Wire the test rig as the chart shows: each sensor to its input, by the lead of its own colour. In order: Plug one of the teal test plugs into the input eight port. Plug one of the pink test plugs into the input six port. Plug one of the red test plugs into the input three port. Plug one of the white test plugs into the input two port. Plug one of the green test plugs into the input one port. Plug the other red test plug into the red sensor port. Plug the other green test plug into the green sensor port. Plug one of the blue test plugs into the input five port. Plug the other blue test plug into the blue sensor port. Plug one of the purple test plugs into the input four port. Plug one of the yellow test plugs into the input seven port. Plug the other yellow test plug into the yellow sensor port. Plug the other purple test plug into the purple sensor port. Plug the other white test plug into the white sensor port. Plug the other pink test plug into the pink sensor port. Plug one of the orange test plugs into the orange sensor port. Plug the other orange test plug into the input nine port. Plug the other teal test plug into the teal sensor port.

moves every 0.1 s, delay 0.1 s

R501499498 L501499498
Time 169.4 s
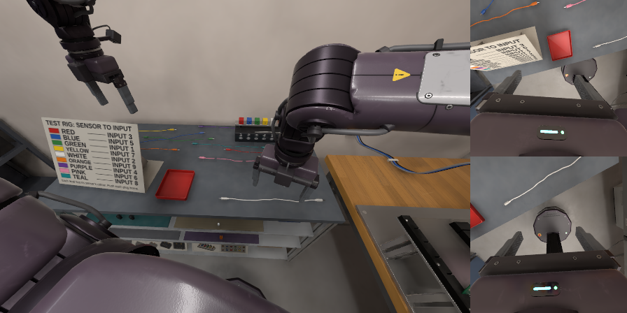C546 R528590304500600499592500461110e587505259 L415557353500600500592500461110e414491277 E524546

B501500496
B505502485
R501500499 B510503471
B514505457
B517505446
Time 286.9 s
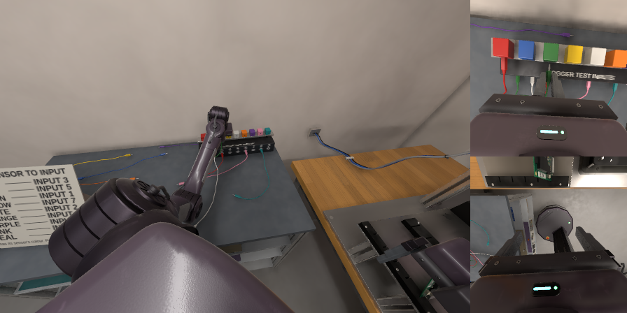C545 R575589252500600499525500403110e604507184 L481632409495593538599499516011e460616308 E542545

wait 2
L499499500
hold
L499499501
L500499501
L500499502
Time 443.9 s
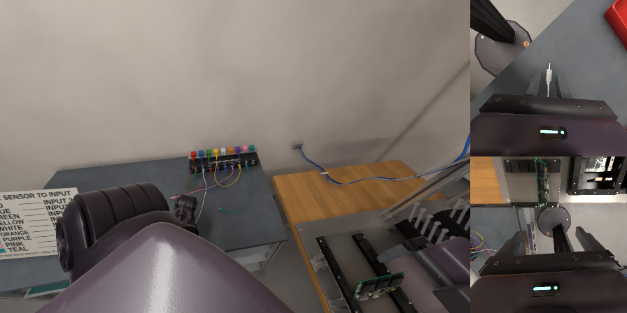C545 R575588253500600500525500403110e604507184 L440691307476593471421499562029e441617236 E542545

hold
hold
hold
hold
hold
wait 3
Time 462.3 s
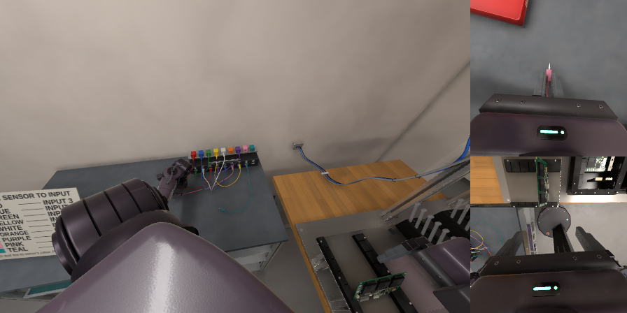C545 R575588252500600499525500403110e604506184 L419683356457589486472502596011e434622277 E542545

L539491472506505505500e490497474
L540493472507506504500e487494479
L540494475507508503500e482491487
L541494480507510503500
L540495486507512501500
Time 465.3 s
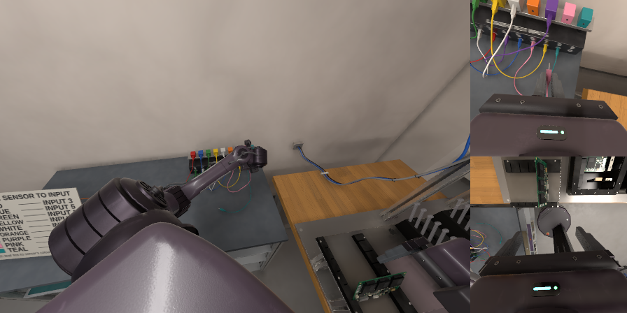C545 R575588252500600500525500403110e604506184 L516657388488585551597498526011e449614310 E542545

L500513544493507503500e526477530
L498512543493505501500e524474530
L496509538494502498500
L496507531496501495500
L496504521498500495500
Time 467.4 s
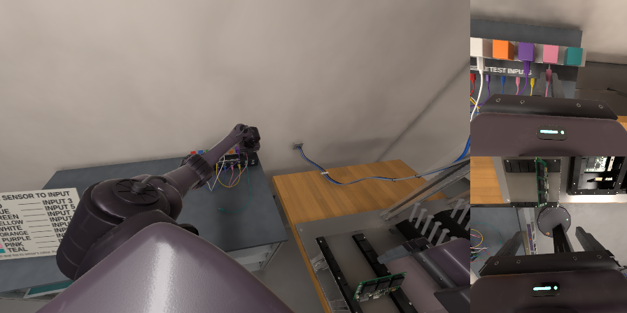C545 R575588252500600500525500403110e604506184 L516664419493592538599500517011e468597329 E542545

L499500502
hold
hold
L499500501
L499499504
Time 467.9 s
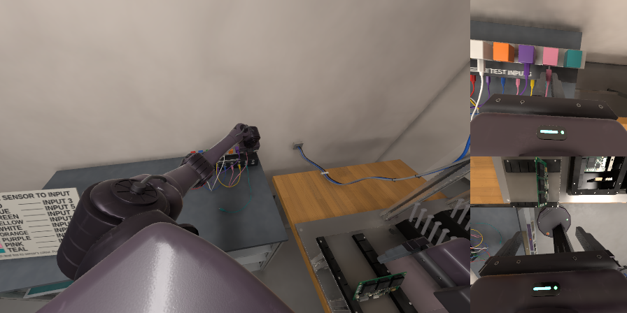C545 R575588252500600500525500403110e604506184 L516664420493592538599500517011e468596329 E542545

L499499506
L498500507
L498500508
L498500509
L498500508
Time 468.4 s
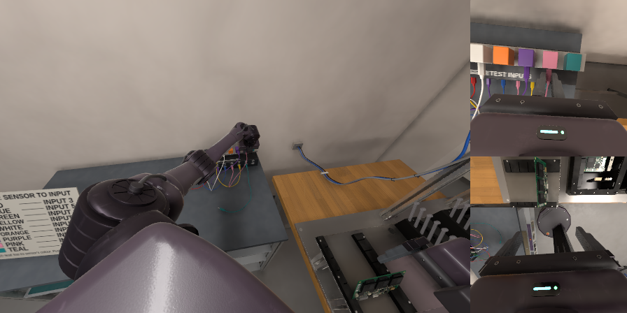C545 R575588253500600500525500403110e604507184 L515664423493592537599500517011e471594331 E542545

L498500509
hold
hold
hold
hold
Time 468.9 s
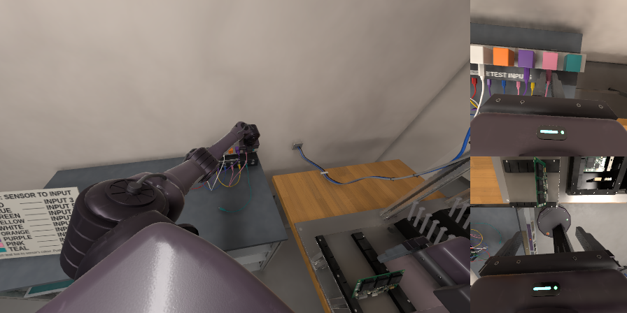C545 R575588253499600500525500403110e604507186 L515664424493593536599501517011e472593333 E542545

L499499506
L499499503
L499499500
L499499498
L499499498
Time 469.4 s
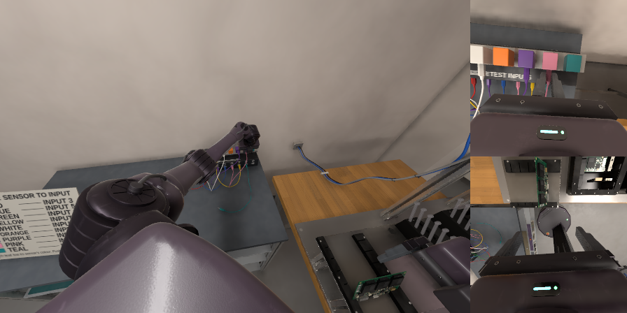C545 R575588253499600499525500403110e604506184 L515664422493593537599500517011e471594331 E542545

L500499497
hold
hold
L500499497500500500519
hold
hold
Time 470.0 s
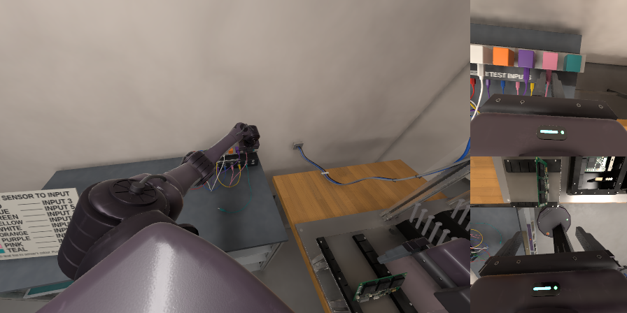C545 R575588252500600499525500403110e604506183 L515664421493592538599500517011e469595329 E542545

hold
hold
hold
hold
hold
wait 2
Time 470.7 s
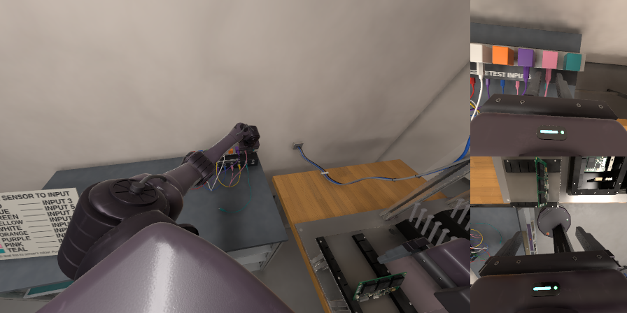C545 R575588252500600500525500403110e604506183 L515664421493592538599500517030e469595329 E542545

L499498498
hold
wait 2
L499494497
L499488496
L500480495499501500500
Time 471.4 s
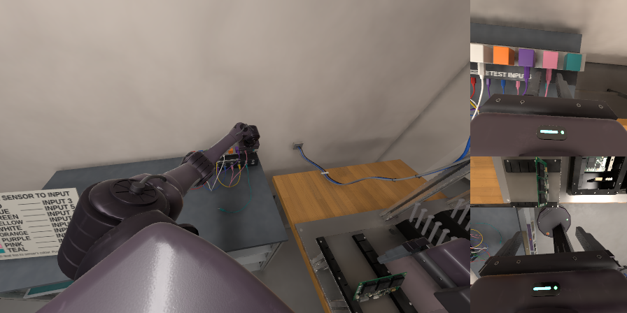C545 R575588252500600499525500403110e604506183 L515663421493592538599500517030e469595329 E542545

L499473494499502500500
L495471492498507499500
L490475489497512499500e491499501
L486481489497515500500
L485486490497515501500
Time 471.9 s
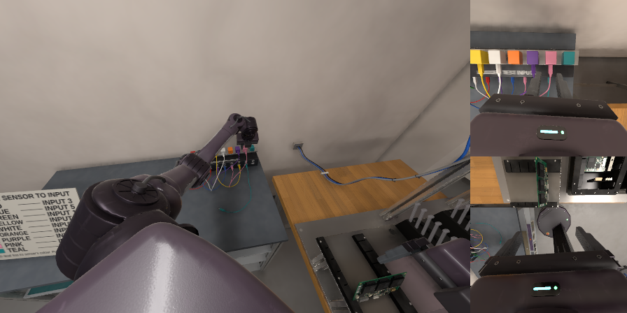C545 R575588252500600500525500403110e604506183 L513650417499593536600499504030e463597329 E542545

L487491491496514501500
L491493493497511500500
L494495495498508500500
L496496495499505500500
hold
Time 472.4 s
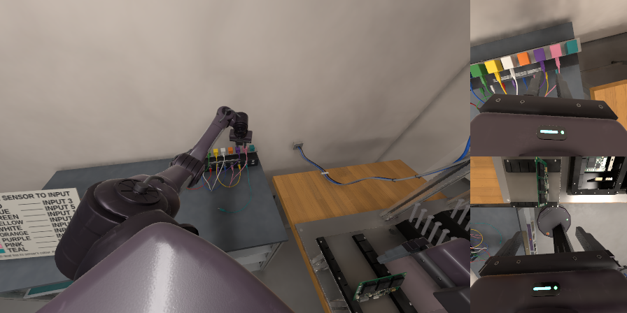C545 R575588252500600499525500403110e604507183 L508646414505595531599500483030e461597329 E542545

hold
hold
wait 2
L501498498
hold
L500499498
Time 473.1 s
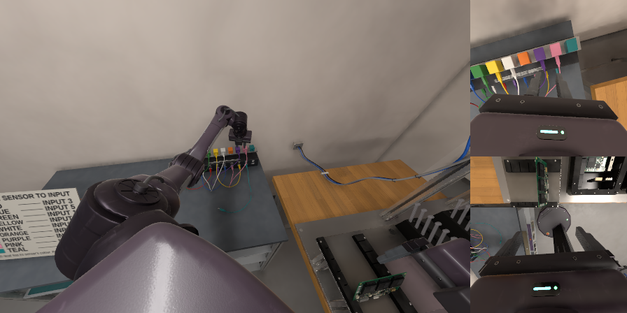C545 R575588252500600499525500403110e604506183 L507646414506595531598500482030e460597329 E542545

hold
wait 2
Le498491506
Le494485511
L499498499e493483511
Le494483510
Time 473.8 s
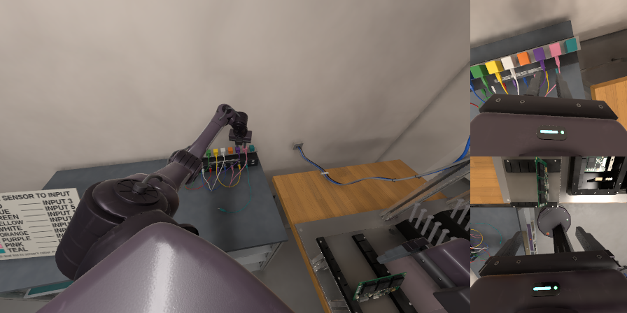C545 R575588252500600499525500403110e604506183 L508646414506595531598500482030e458594331 E542545

Le495482510
Le496483509
L500498498e497484508
Le498484508
Le498483508
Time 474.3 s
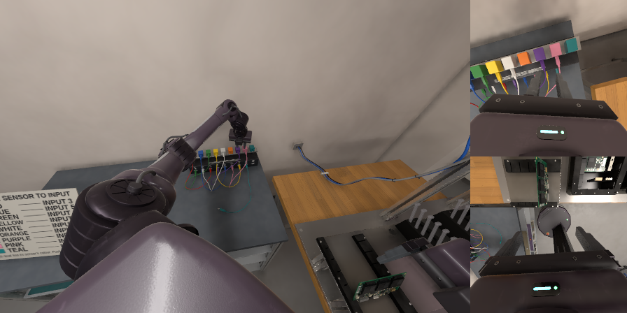C545 R575588252500600499525500403110e604507183 L507646414506595531598500482030e454585336 E542545

Le499483507
Le500484506
Le501484506
Le502484506
Le503485505
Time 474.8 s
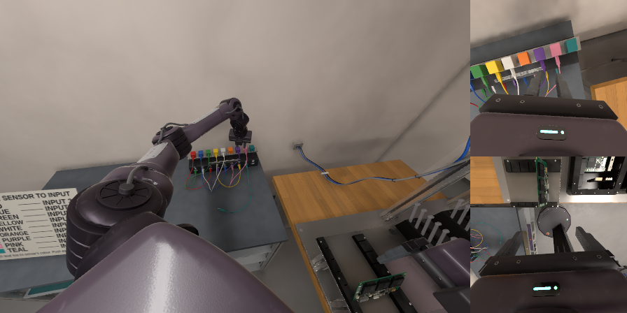C545 R575588252500600499525500403110e604507183 L507646414506595531598500482030e451576339 E542545

Le503485505
Le504485505
Le504485504
Le505485504
Le506485504
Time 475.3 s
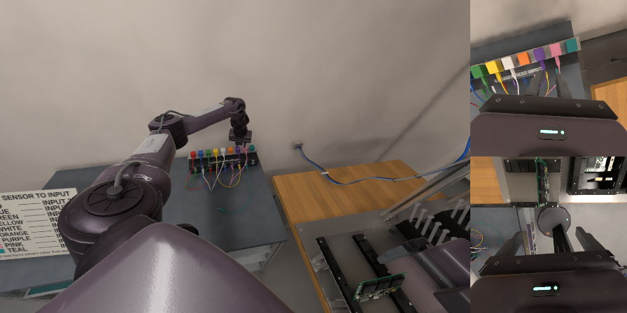C545 R575588252500600499525500403110e604506183 L507646414506595531598500482030e451567341 E542545

Le508485503
Le507487503
hold
hold
hold
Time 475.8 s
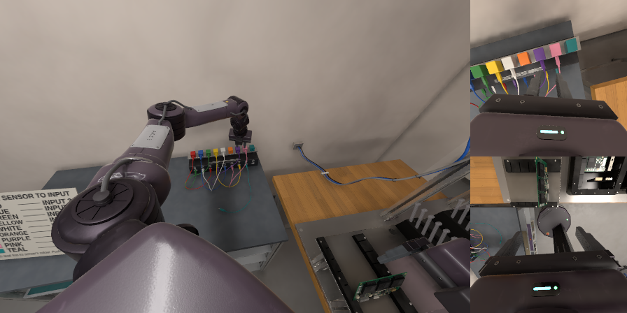C545 R575588252500600499525500403110e604506183 L508645414506595531598500482030e452560342 E542545

hold
R500498498 L495499497500501500500
R499497498 L490499495500502500500
R497494498 L482499493499504500500
R496492498 L474498491499505500500
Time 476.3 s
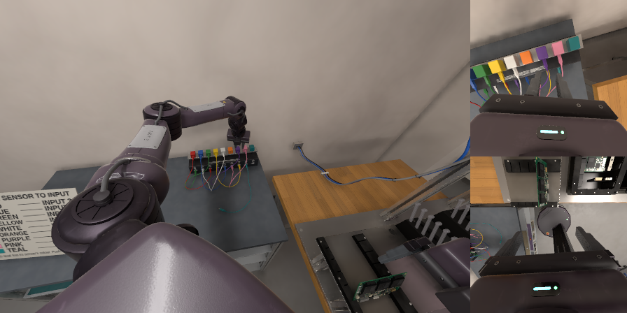C545 R574587252499600499525500403110e603506183 L503646412507595530598500479030e446560342 E542545

R495489498 L464498489499506499500
R495487497 L457499488499507499500
R495487497 L454499487499508499500
R495488498 L455499487498508499500
R496488497 L456499488498508499500
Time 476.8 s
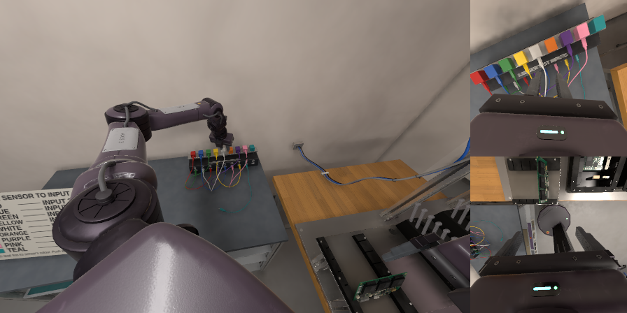C545 R572581252500600500525500403110e602504182 L483645407511596527594498467030e430558336 E542545

R497487497 L456500488498508500500
R496487497 L455500486499508500500
R496488498 L455499486499508500500
R495487497e492491499 L454499486498508500500
R495487497e489489497 L455500487498508499500
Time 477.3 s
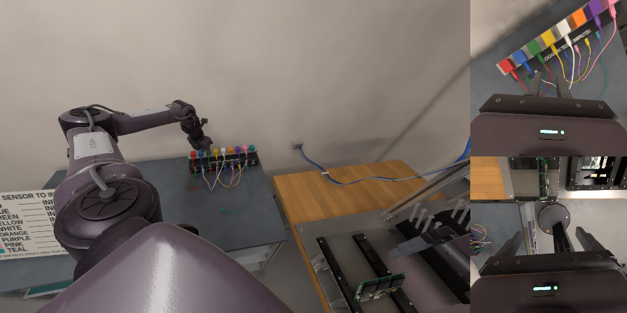C545 R570574251500600500525500403110e600502181 L459646401516596522588496453030e413555325 E542545

R495487498e489490497 L455499487498508499500
R496488498e490491498 L455498487499508500500
R497488498 L455498486499508500500
R497487498 L454499485498508500500
R496486498 L454498484498509501500
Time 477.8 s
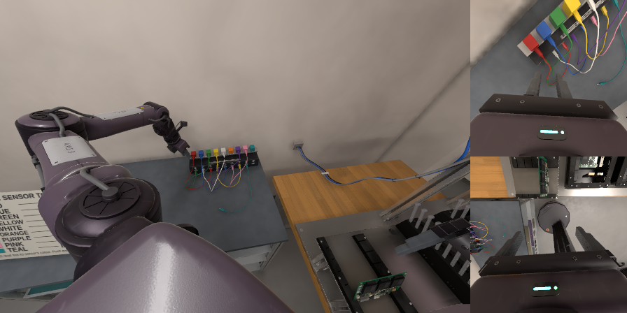C545 R568567251500600500525500403110e595497179 L431646393520597515579493439030e402551314 E542545

R496487497 L454497485499509501500e492499489
R496489497 L454497486499510501500
R496491498 L455497485499510501500
R498494498 L454497485499510502500
R499497498 L455497484499511502500
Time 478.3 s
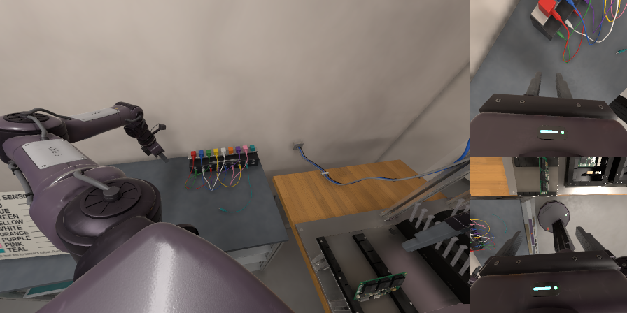C545 R566561251500600500525500403110e592495178 L408645386521597510567493426030e399549309 E542545

L456496483499512502500
L456495483499512503500
L456494483499512504500
L456494483500513504500
L456494483500514503500
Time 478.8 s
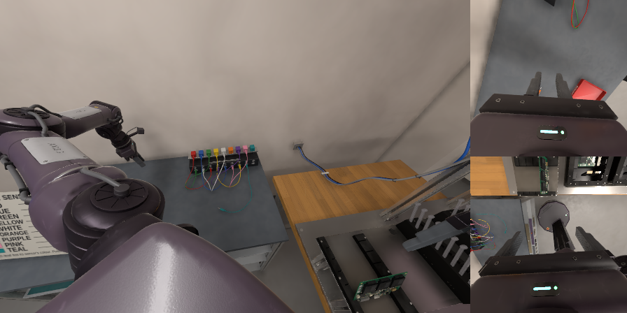C545 R566561251500600499525500403110e592495178 L384643378517598504549495413030e399547309 E542545

L455493482500514504500
R501499498 L456493482501515504500
L457493481501514504500e504505507
L463494483501512503500
L470494487501510503500
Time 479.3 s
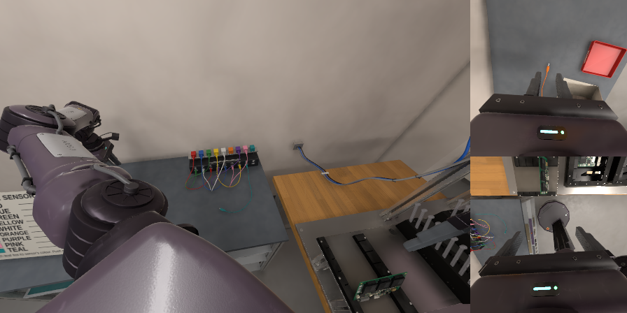C545 R566561251500600499525500403110e592495178 L359640368512599501524498403030e401547312 E542545

L480495489501507502500
L488496492501504501500
L495497496500502501500
hold
hold
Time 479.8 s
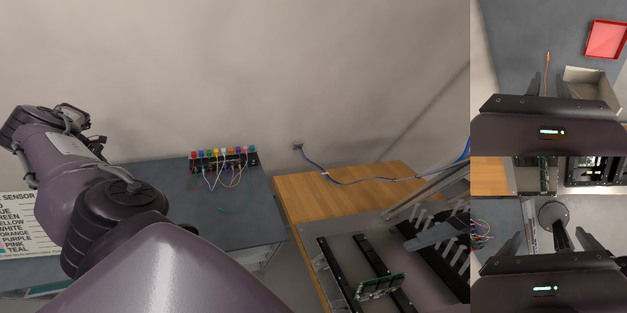C545 R566561251500600499525500403110e593495178 L352638365509600501514499401030e402548313 E542545

hold
hold
R499503498e498502501 L500502497e500504500
R500508498e498507501 L500507497e500510500
R500514498e499514502 L501513498e501517501
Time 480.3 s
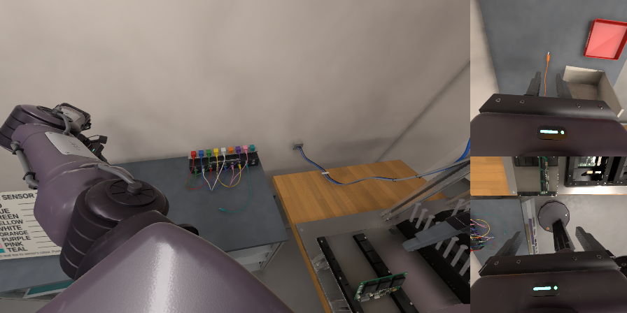C545 R566561251500600499525500403110e592494178 L351638365509600500515499401030e402547313 E542545

R500519498e500519502 L501518499e501521501
R500524498e501521502 L501523499e501524501
R500526498e502522502 L500526498e501525501
R500523498e501521502 L500523498e501524501
R500520498e500520502 L500519498e501522501
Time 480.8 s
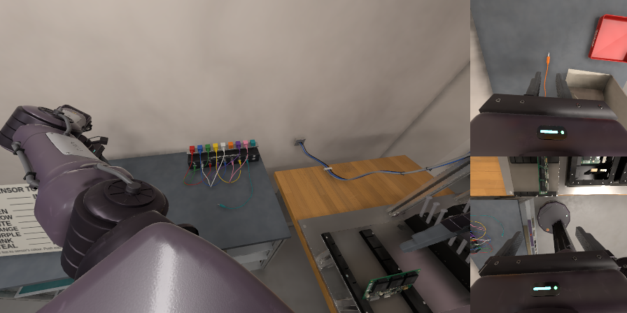C545 R566563251500600499525499403110e593494178 L352640365509600500515499401030e401547313 E542545

R501519498e499519502 L500518498e501522501
R501520498e499519502 L501519498e501522501
R500521498e500519502 L501519499e501522501
R500521498e500519502 L500519499e501522501
R500520499e500519502 L500519498e501522501
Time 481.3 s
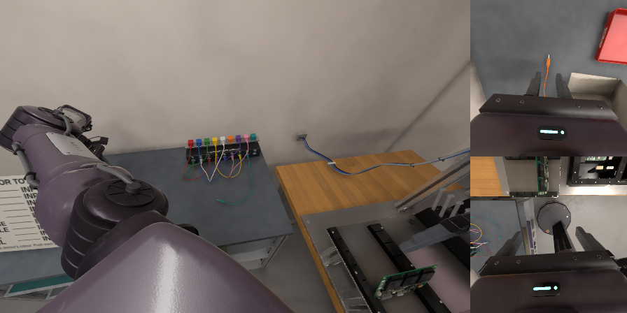C545 R566563251500600499525500403110e593494179 L352640365509600501515499401030e401547313 E542545

R500519499e499519502 L500519498e500522501
R500519498e499520502 L501519499e501522501
R500520498e499520501 L501520498e501523501
R500520498e499520501 L500519498e500523501
R500520498e499520502 L500518499e501522501
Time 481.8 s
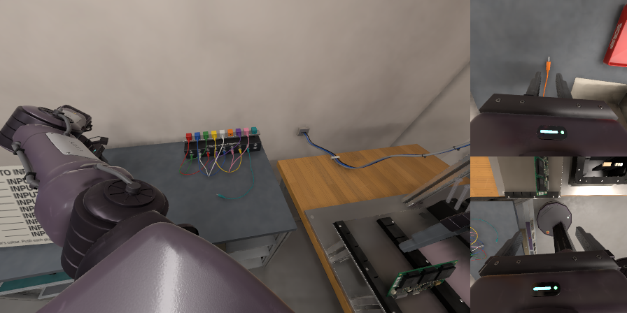C545 R566563251500600500525500403110e593494179 L351640365509600500515499401030e401547313 E542545

R500517498e498519501 L501516498e501522501
R500512498e496515501 L501511498e501518501
R500506498 L500505499e501510502
L500501498e501504502
Le501502502
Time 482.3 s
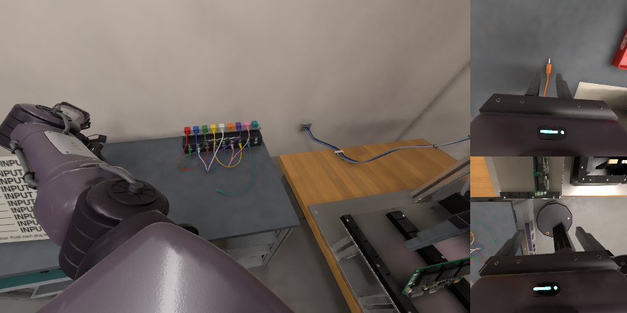C545 R566560251500600500525500403110e592495178 L351638365509600501515499401030e402547313 E542545

hold
hold
hold
L501501499
L501503499
L501506499501501500500
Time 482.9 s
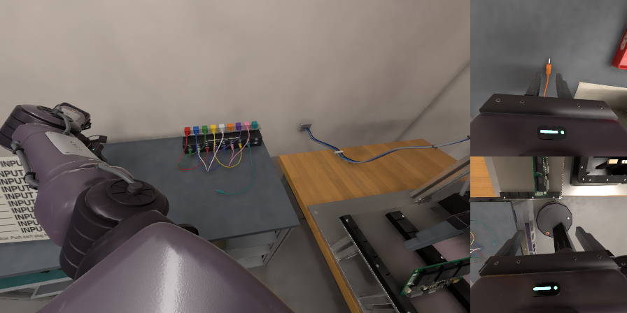C545 R566561251500600499525500403110e592495178 L351638365509600500515499401030e402548313 E542545

L501509498
L501512498
L501514499
L501513499500501500500
L501511499
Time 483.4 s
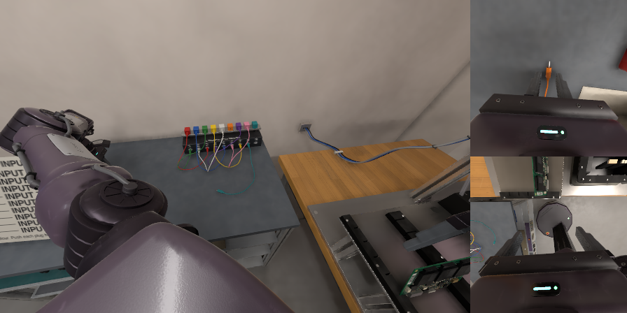C545 R566561251500600499525500403110e592495178 L352645365509600501514500401030e401550313 E542545

L501507498
L501503498
L500500498
hold
hold
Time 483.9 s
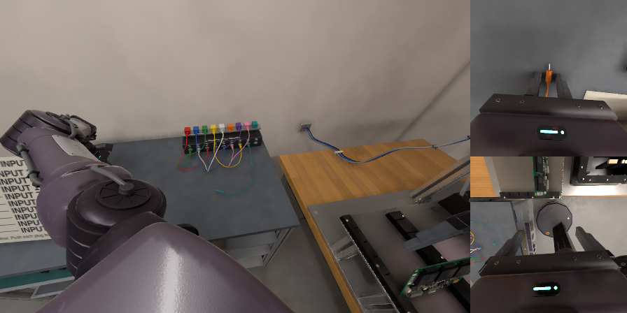C545 R566561251500600499525500403110e592495178 L352648365509600501513500401030e401550313 E542545

L500499499500500500470
hold
hold
hold
hold
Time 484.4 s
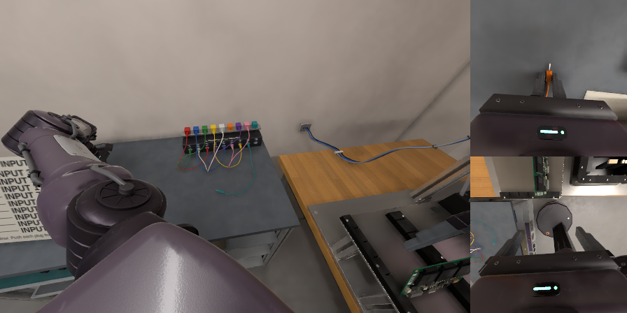C545 R566561251500600499525500403110e592495178 L352648365509600501513500401011e402551313 E542545

L501499498
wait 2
R500498499 L501497499
R500493499e500492502 L501492499e500495500
R501486498e500484502 L500484498e500486500
R501479498e500479501 L500477498e500481500
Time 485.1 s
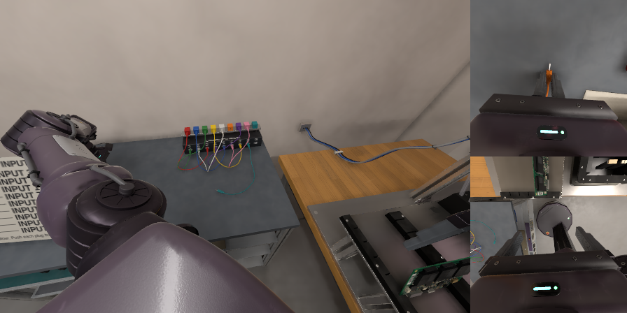C545 R566561251500600499525500403110e592493178 L352648365509600501513500401011e401549313 E542545

R500474498e497477501 L501473498e500479500
R500476498e498478502 L501475499e500480500
R500480498e500479502 L501479498e501482501
R500480499e500479502 L501479499e501482501
R500480499e499479502 L501479499e501481501
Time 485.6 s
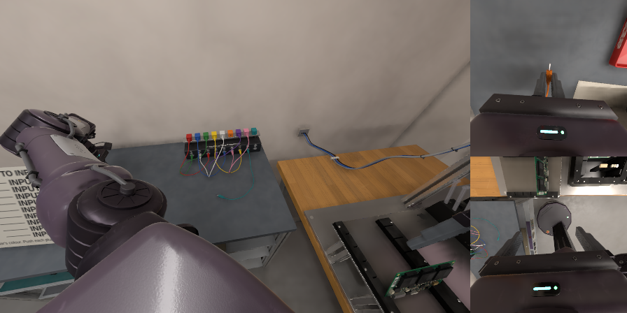C545 R566559251500600500525500403110e591494178 L352647365509600501513500401011e401550313 E542545

R500480498e499479501 L501479498e500482500
R501480497e500479501 L501479498e500482500
R501480498e500479502 L500478498e501481501
R500481498e500480502 L500479498e501481501
R500486498e502482502 L501484499e501484501
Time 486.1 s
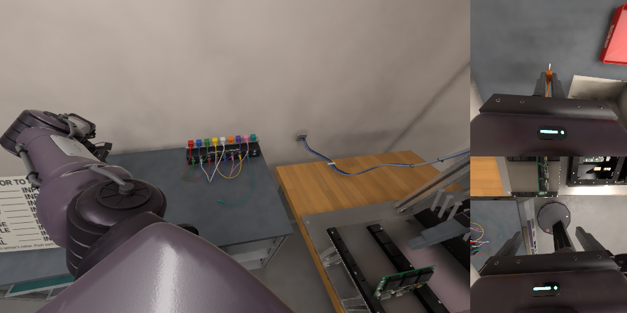C545 R566559251500600500525500403110e591493178 L352647365509600501513500401011e401549313 E542545

R500493498e503487502 L501492499e501490501
hold
hold
hold
hold
